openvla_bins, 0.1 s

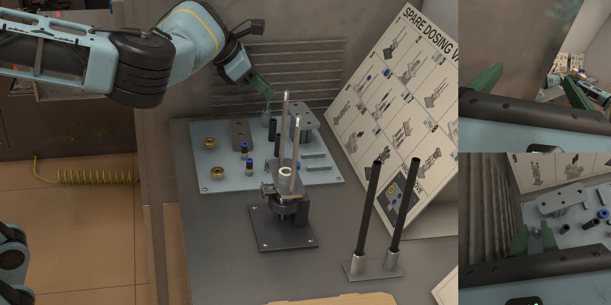R 82 -131 1186, 67 56 50, 14 56 -82, 24. L -340 -619 1073, 90 35 -25, -40 46 -80, 110. Base. Camera 646, 2 -83 -56

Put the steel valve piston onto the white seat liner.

128 128 128 128 128 128 0 128 128 128 128 128 128 255 128 128 128
